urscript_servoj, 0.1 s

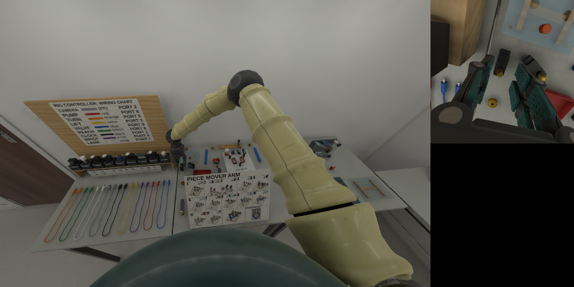R joints 104 -6 41 81 -60 -46 68, 736 168 81, -1 -1 -100, 1 -100 1, 36. Torso joints 774. Base. Head -5 45. Camera 131 -8 845, 70 -6 -71, -9 -100 0
servoj([1.8130, -0.0987, 0.7118, 1.4196, -1.0506, -0.7942, 1.1795])
rq_move(174)
set_torso([0.774])
set_base([0.000, 0.000, 0.0000])
set_head([-0.0887, 0.7852])

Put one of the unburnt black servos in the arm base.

servoj([1.8122, -0.1003, 0.7103, 1.4172, -1.0481, -0.7937, 1.1863])
set_base([0.000, 0.000, 0.0002])
